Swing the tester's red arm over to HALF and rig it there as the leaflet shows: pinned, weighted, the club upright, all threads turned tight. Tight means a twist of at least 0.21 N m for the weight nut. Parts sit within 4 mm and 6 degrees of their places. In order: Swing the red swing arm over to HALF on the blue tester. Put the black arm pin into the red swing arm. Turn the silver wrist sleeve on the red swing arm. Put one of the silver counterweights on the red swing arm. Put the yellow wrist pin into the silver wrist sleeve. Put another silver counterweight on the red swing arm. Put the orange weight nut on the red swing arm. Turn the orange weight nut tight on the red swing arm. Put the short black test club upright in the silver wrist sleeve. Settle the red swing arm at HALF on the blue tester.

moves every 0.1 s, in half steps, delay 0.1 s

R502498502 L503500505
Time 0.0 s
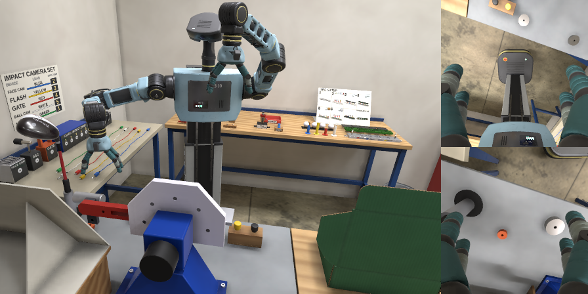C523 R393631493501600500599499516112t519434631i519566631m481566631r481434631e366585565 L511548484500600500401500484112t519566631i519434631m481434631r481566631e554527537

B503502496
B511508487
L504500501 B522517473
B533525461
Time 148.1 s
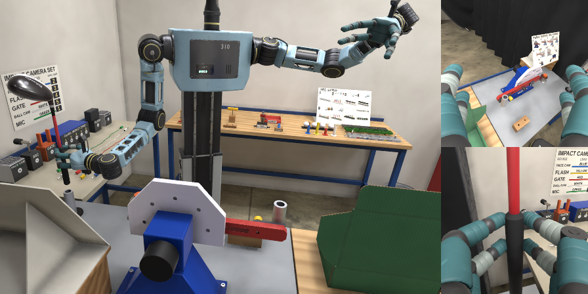C523 R363612482408500539539500592015t518485629i519515630m481516630r481485630e434592533 L600507455427530438432481571112t518566631i519434631m481434631r481566631e617531550

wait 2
R502496500
R507494497500496500500
R518488494498494500500
R529482488498490500500
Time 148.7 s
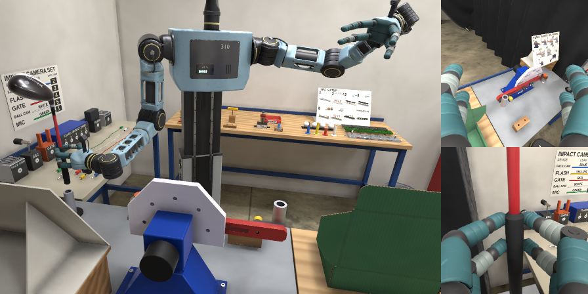C523 R364611482407501538538500593015t518485629i519515630m481516630r481485630e434592533 L600507455427530438432481571112t518566631i519434631m481434631r481566631e617531550

R545474484500488502500
R558466478500484502500
R570460473500482502500t500525487m500461473r500538474
R579454467500478500500
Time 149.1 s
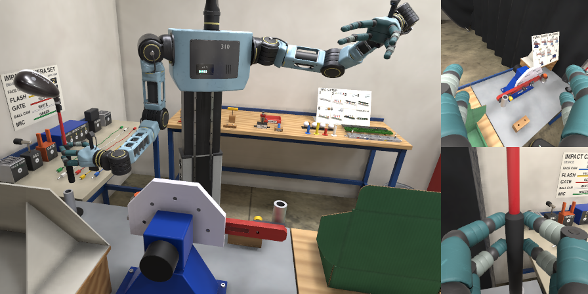C523 R373606478405501530530500595015t518485629i519515630m481516630r481485630e438591536 L600507455427530438432481571112t518566631i519434631m481434631r481566631e617531550

R586452464500478502500e525498516
R590450465500476502500
R590450467500476502500
R592450468500474502500
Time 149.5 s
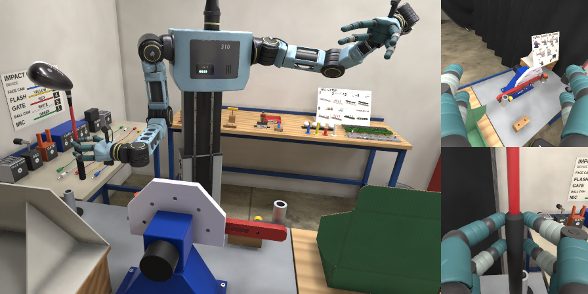C523 R388598471401501517517500599015t518485629i519515630m481516630r481485630e443591539 L600507455427530438432481571112t518566631i519434631m481434631r481566631e617531550

R591450470500474502500
R593450470500474502500e513496507
R593452470498474500500e507498504
R593452470498472500500e498500498
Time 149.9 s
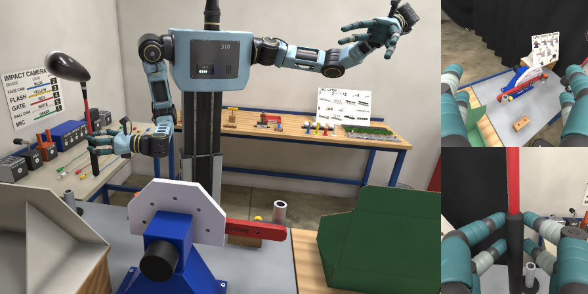C523 R404590465400501502502500600015t518485629i519515630m481516630r481485630e446590541 L600507455427530438432481571112t518566631i519434631m481434631r481566631e617531550

R591454471500472500500e503500497
R591454471500470502500e498502491
R591456471500470502500e503502488
R591456470498468502500e506502485
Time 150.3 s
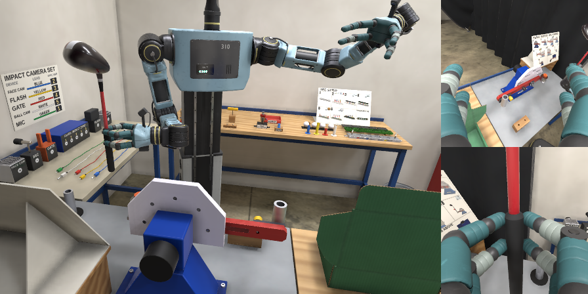C523 R419583460401501485485500599015t518485629i519515630m481516630r481485630e447590540 L600507455427530438432481571112t518566631i519434631m481434631r481566631e617531550

R593456470498468502500e504502481
R593454470498466502500e509500479
R595454472500466502500e507500477
R595456472500464500500e510500476
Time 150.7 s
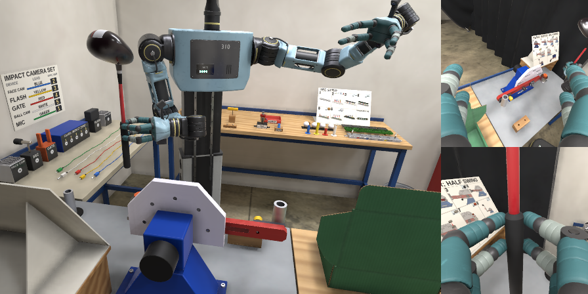C523 R435576454406500467467500594015t518485629i519515630m481516630r481485630e448590537 L600507455427530438432481571112t518566631i519434631m481434631r481566631e617531550

R596458475500464500500e509502471
R598460475500462500500e511500472
R600464476498462500500e510500467
R602468476498460502500e510498467
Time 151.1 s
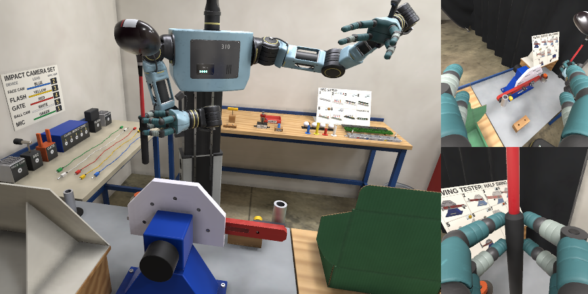C523 R452569450414501449449500586015t518485629i519515630m481516630r481485630e450590533 L600507455427530438432481571112t518566631i519434631m481434631r481566631e617531550

R600470476498458502500e508500465
R596472473500458502500e508498467
R596474475500456500500e511498472
R598476475500454500500e507496469
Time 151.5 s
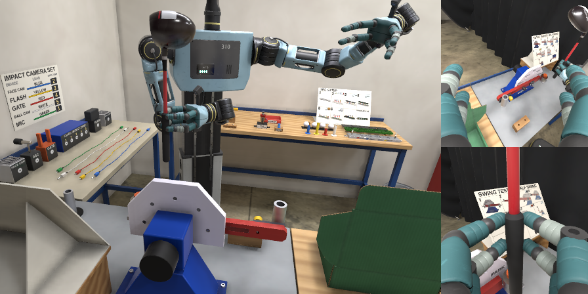C523 R469565445428500430430500572015t518485629i519515630m481516630r481485630e451590528 L600507455427530438432481571112t518566631i519434631m481434631r481566631e617531550

R598480477498452500500e505498470
R596484475498452500500e504498474
R592490474498452500500e503498480
R593494472500450500500e502498482
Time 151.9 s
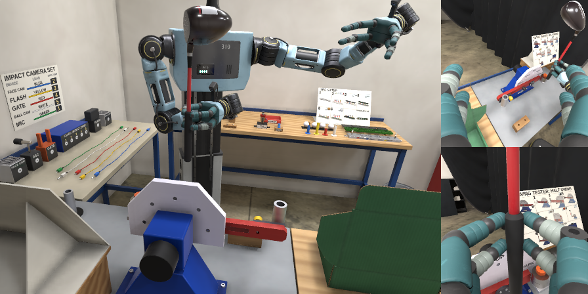C523 R486562440448500414414500552015t518485629i519515630m481516630r481485630e452590524 L600507455427530438432481571112t518566631i519434631m481434631r481566631e617531550

R589500471500450500500e498498483
R587502471500448498500e494500480
R585506470500448498500e489500477
R585508470500448498500
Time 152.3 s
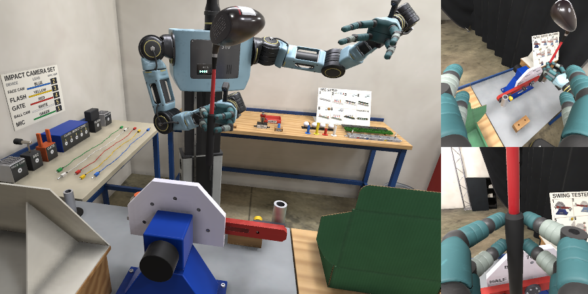C523 R502562435474501403403500526015t518485629i519515630m481516630r481485630e452590521 L600507455427530438432481571112t518566631i519434631m481434631r481566631e617531550

R583510470500448500500
R583514468498448500500
R581518467500448500500
R581520469500448498500
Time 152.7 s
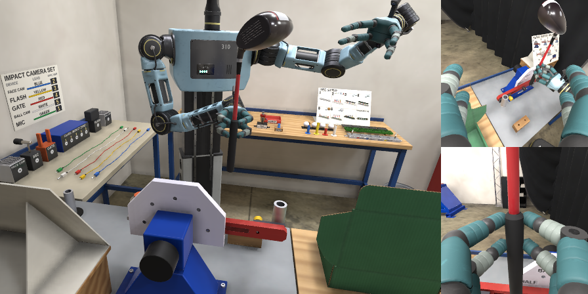C523 R517564429502500400400499498015t518485629i519515630m481516630r481485630e450589517 L600507455427530438432481571112t518566631i519434631m481434631r481566631e617531550

R579522469500448498500
R577524468500448498500
R573524467500448498500
R569524467500450498500
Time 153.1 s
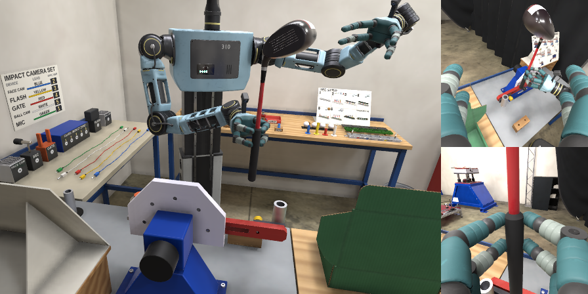C523 R531568424530500404404500470015t518485629i519515630m481516630r481485630e448588510 L600507455427530438432481571112t518566631i519434631m481434631r481566631e617531550

R564524470500454498500
R560524473500458500500
R550522479502464498500
R539518480502470498500
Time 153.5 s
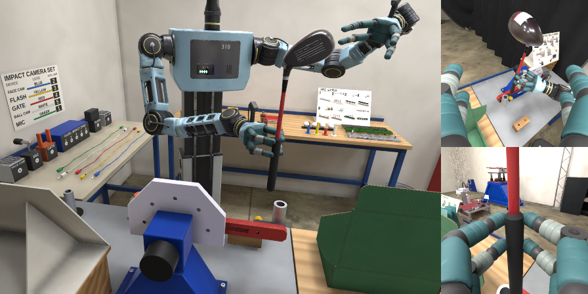C523 R543572420551500414414499449015t518485629i519515630m481516630r481485630e447585503 L600507455427530438432481571112t518566631i519434631m481434631r481566631e617531550

R526512485502478498500
R517506489500484500500
R507500495
hold
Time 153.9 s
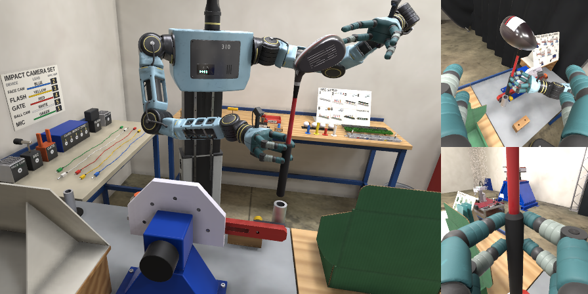C523 R547574418560500420420499440015t518485629i519515630m481516630r481485630e446583499 L600507455427530438432481571112t518566631i519434631m481434631r481566631e617531550

hold
R498498502502500498500
Rm499460472r499538473
hold
R496496501500500498500
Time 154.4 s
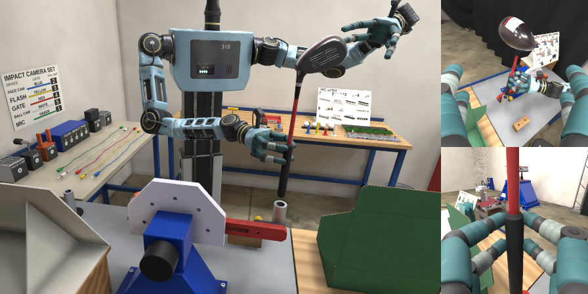C523 R547574418560501420420500440015t518485629i519515630m481516630r481485630e446583498 L600507455427530438432481571112t518566631i519434631m481434631r481566631e617531550

R496500501
R496506501501500496500
R498514502
R500520502503502497500
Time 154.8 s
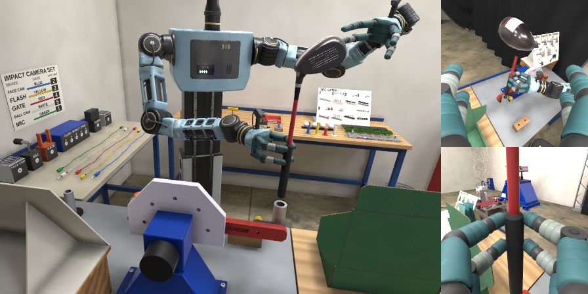C523 R547575417560501420420501440015t518485629i519515630m481516630r481485630e447583499 L600507455427530438432481571112t518566631i519434631m481434631r481566631e617531550

R500524502
R500524502
R498522502
R497520503500500498500
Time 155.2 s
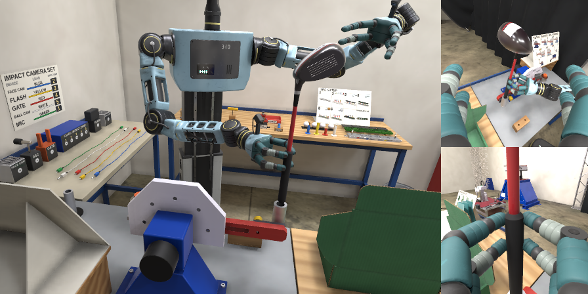C523 R548579417560501420420502440015t518485629i519515630m481516630r481485630e448584501 L600507455427530438432481571112t518566631i519434631m481434631r481566631e617531550

R495516503
R495512503
hold
R498502502
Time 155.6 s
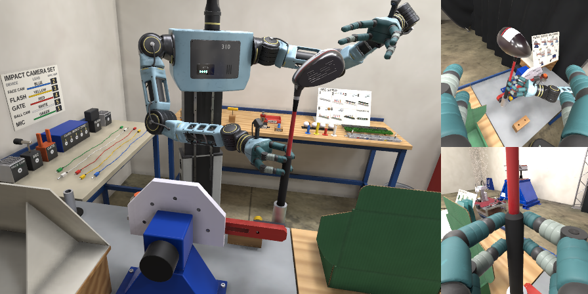C523 R547582417560501420420502440015t518485629i519515630m481516630r481485630e449585503 L600507455427530438432481571112t518566631i519434631m481434631r481566631e617531550

hold
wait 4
R495494503
hold
Rt501524488i499461473
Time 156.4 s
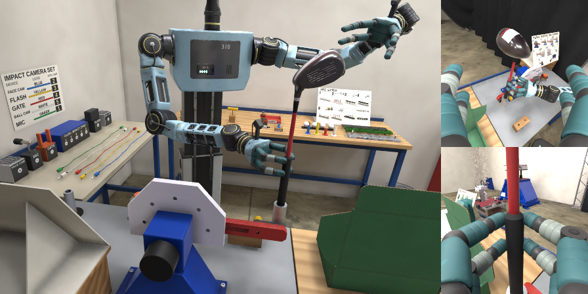C523 R547582417560501420420502440015t518485629i519515630m481516630r481485630e449585503 L600507455427530438432481571112t518566631i519434631m481434631r481566631e617531550

hold
hold
R495504503
R495514503
R495530503
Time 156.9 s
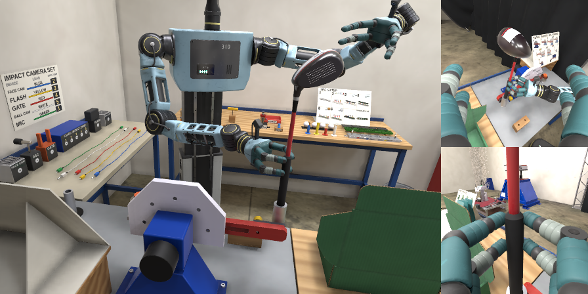C523 R547583417560501420420502440015t519485629i519515630m481516630r481485630e449585503 L600507455427530438432481571112t518566631i519434631m481434631r481566631e617531550

R495544503
R497558503
R497562503e518500512
R497558503500500500500
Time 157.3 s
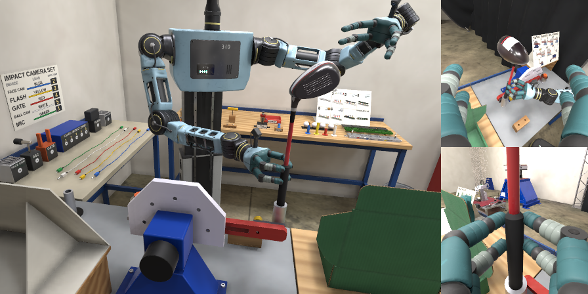C523 R547591417560501420420502440015t519485629i519515630m481516630r481485630e452586507 L600507455427530438432481571112t518566631i519434631m481434631r481566631e617531550

R497552503
R498542502
R500532502
R498520502
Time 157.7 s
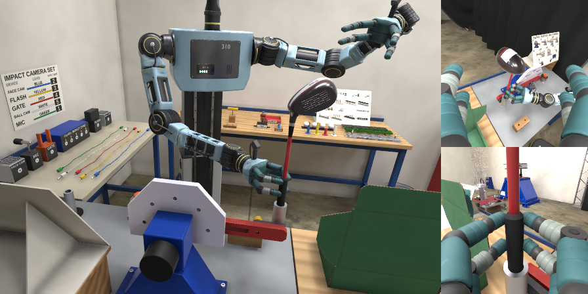C523 R547599417560500420420502441015t519485629i519515630m481516630r481485630e452585505 L600507455427530438432481571112t518566631i519434631m481434631r481566631e617531550

R498514502
hold
hold
hold
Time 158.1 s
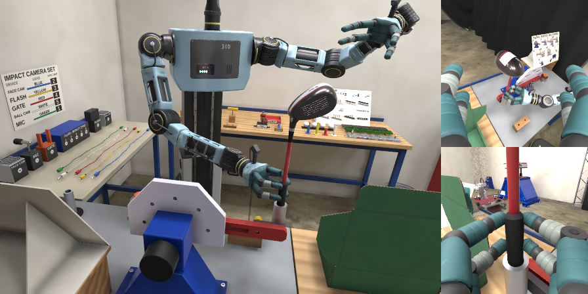C523 R547602417560501420420502440015t519485629i519515630m481516630r481485630e452585504 L600507455427530438432481571112t518566631i519434631m481434631r481566631e617531550

hold
R497498503500500500500t500513495i500478489m500477488r500522489
Rt499500500i500499500m500501500r500501500
Rt500498500i500502500m500502500r500498500
Rt500496500i500504500m500504500r500496500
Rt500489500i500511500m500510500r500489500
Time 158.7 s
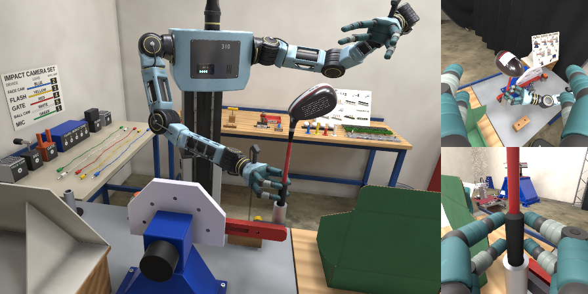C523 R547602418560501420420502440019t519482630i519518631m481519630r481483630e452585504 L600507455427530438432481571112t518566631i519434631m481434631r481566631e617531550

Rt500480501i500520500m500519500r500480500
Rt500485501i500516500m500515501r500484501
hold
Ri500503500
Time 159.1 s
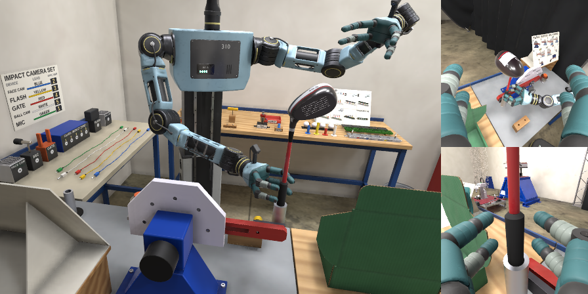C523 R547602418560501420420502440052t519465631i519534631m481534631r481467631e452585504 L600507455427530438432481571112t518566631i519434631m481434631r481566631e617531550

hold
R492498506
R484496517
R471494536
R454492559
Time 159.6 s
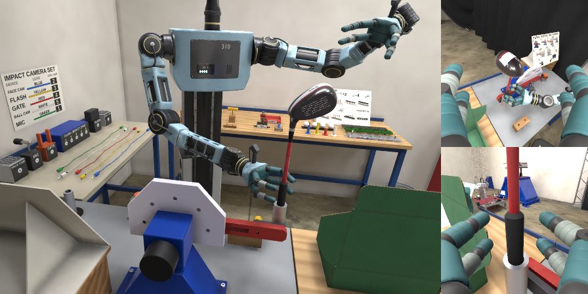C523 R546601419560501420420502440055t519465631i519536631m481535631r481465631e450586507 L600507455427530438432481571112t518566631i519434631m481434631r481566631e617531550

R453490561500500498500e445522543
R467492544e444506493
Re449486443
Re458472415
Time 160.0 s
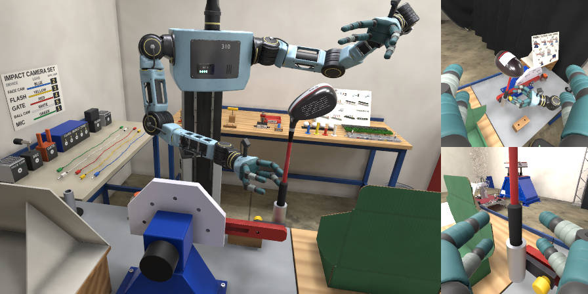C523 R540600428560501420420503440055t519465631i519535631m481535631r481465631e441588509 L600506455427530438432481571112t518566631i519434631m481434631r481566631e617531550

Re466460406
Re472454405
Re482446408
R491502510506500493500t500492500i500508500m500508500r500492500e485450423
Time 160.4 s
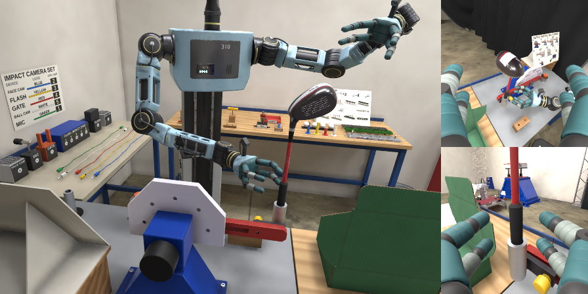C523 R541600427560500420420503440055t519465631i519535631m481535631r481465631e436582494 L600507454427530438432481571112t518566631i519434631m481434631r481566631e617531550

R482516533525496473500e477474464
R478530550542500452500i500507500e480504508
R489546549550514435500e515528542
R503552533549532429500e560536559
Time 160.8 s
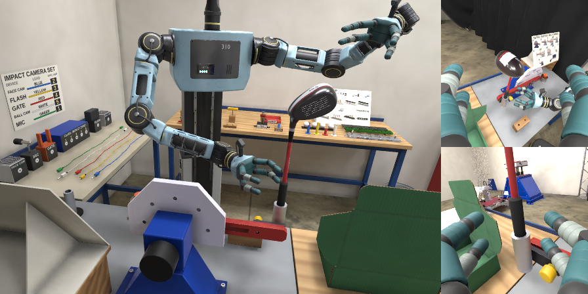C523 R538603433560502420422525442069t519457631i519542631m481542631r481458631e433580492 L600507455427530438432481571112t518566631i519434631m481434631r481566631e617531550

R512556519543548430500e602534566
R509558512538558433500e622522569
R498560508534564434500e627506562
R481560504530564431500e618488539
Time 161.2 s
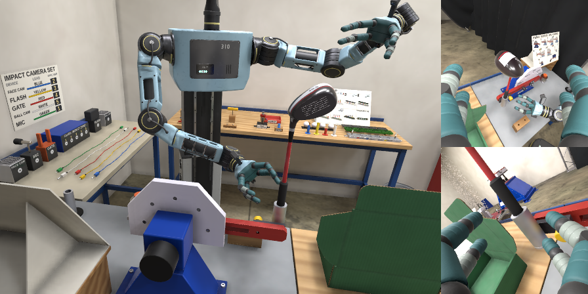C523 R540612435538502408430566473070t519457631i519543631m481543631r481457631e450584502 L600507455427530438432481571112t518566631i519434631m481434631r481566631e617531550

R454558494525556426500e590478510
R429554480521546419500e549480493
R404548462511530414500e495494485
R392542451504514419500e459506480
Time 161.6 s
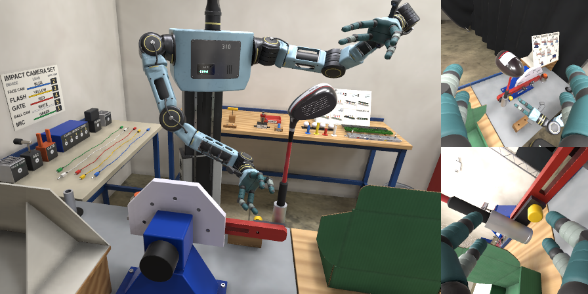C523 R532622433511505401461592501070t519457631i519543631m481543631r481457631e460582503 L600507455427530438432481571112t518566631i519434631m481434631r481566631e617531550

R404534453499504434500
R428524465499498452500
R459512480498498473500
hold
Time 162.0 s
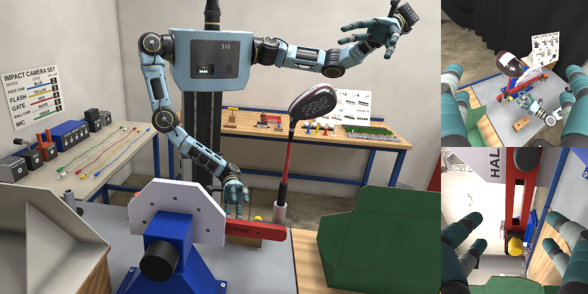C523 R517627426509502400497600501070t519457631i519543631m481543631r481457631e452583501 L600507455427530438432481571112t518566631i519434631m481434631r481566631e617531550

hold
hold
hold
hold
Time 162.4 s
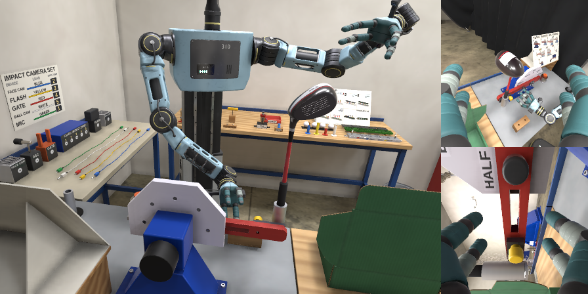C523 R517628425510501400500600501070t519457631i519543631m481543631r481457631e452583501 L600507455427530438432481571112t518566631i519434631m481434631r481566631e617531550

hold
R498498491
R501498478
R504496454
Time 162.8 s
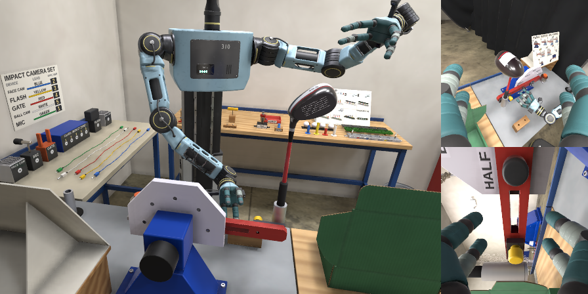C523 R516628424510501400500600501070t519457631i519543631m481543631r481457631e453583500 L600507455427530438432481571112t518566631i519434631m481434631r481566631e617531550

R506496436
R506496438
R503498451t500507500i500494500m500494500r500506500
R500498471t500513500i500488500m500488500r500512500
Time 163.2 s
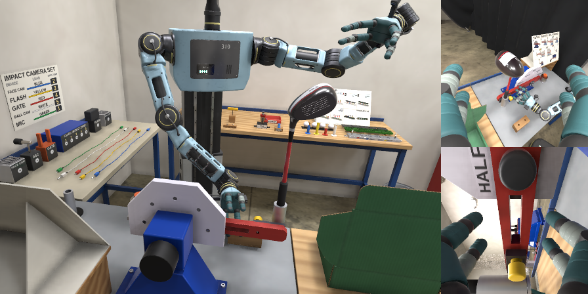C523 R518628415510500400500600500070t519457631i519543631m481543631r481457631e460579498 L600507455427530438432481571112t518566631i519434631m481434631r481566631e617531550

R497498485i500488500r500512500
Rt500512500i500488500m500488500r500512500
R497498497t500511500i500488500m500488500r500512500
R498496498t500504500i500494499m500494499r500506499
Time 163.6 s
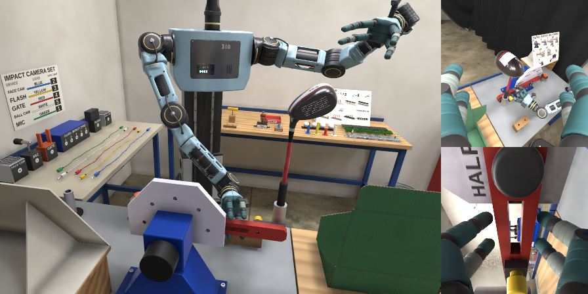C523 R518628412510501400499600501043t519471631i519530631m481531631r481470631e463578497 L600507455427530438432481571112t518566631i519434631m481434631r481566631e617531550

R498496498t500514496i500479494m500478493r500521494
R498494500500500498500t500524490i500464484m500464483r500535484
R498490500499500496500t500530486i500455475m500455475r500543476
R498488502499500494500
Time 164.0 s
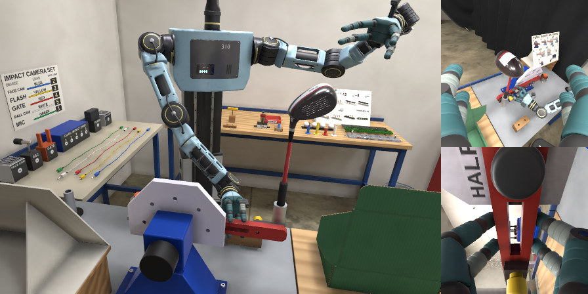C523 R518628411510501400500600501033t519476630i519526630m481526631r481476630e463577497 L600507455427530438432481571112t518566631i519434631m481434631r481566631e617531550

R496486501r500540477
R496486501497500495500
R496488501497500495500r500539478
R498488502
